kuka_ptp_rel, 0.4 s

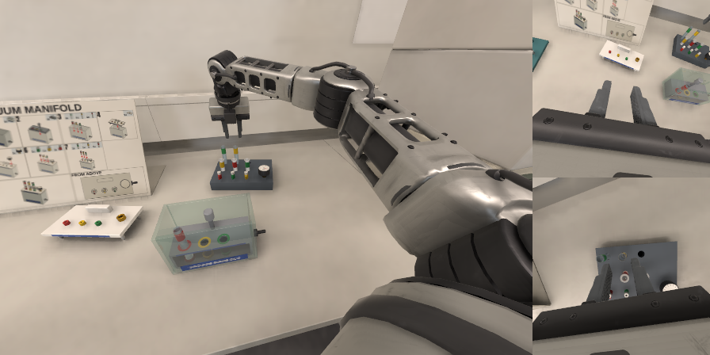R joints 104 30 -98 54 -96 84 51, 643 -292 158, 31 -16 -94, -46 -89 0, 32. L joints 94 93 -58 139 -84 66 27, 373 254 260, 71 -34 -62, -43 -90 0, 32. Torso joints 405. Base. Head -35 36. Camera 111 -51 394, 66 -47 -59, -58 -82 0

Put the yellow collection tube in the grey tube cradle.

R: PTP_REL {A1 -1.50, A2 0.03, A3 -0.25, A4 -0.46, A5 -0.41, A6 -1.59, A7 -0.14}
L: PTP_REL {A1 -0.01, A2 -0.16, A3 0.01, A4 -0.04, A5 -0.09, A6 0.08, A7 0.10}
